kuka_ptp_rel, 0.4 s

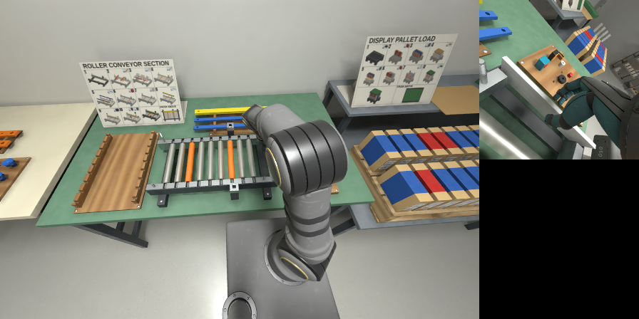R joints -46 16 -37 116 -24 57 113, 427 0 906, 2 14 -99, 3 -99 -14, 29, tips 13 18 104, 20 60 105, 5 60 105. Torso joints 505. Base. Camera 11 154 1466, 57 -4 -82, -7 -100 0

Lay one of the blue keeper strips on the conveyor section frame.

PTP_REL {A1 -0.54, A2 -3.39, A3 -0.20, A4 -2.18, A5 -1.05, A6 4.98, A7 -1.21}
GRIP(29.8)
